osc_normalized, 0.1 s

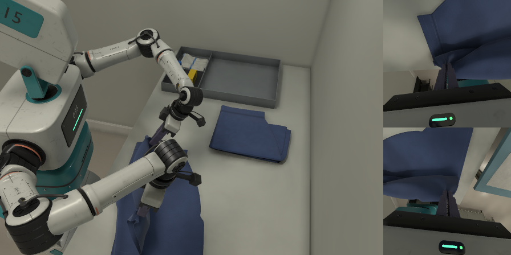R 387 -262 191, -34 4 -94, -13 -99 0, 4. L 367 88 107, -53 2 -85, -5 -100 1, 4. Base. Camera 541 -781 1009, -3 72 -69, 100 5 1

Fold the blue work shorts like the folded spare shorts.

[0.062, -0.003, -0.062, 0.000, 0.007, 0.013, 0.92, 0.036, -0.001, -0.033, -0.013, 0.015, 0.014, 1.00, 0.000, 0.000, 0.000]
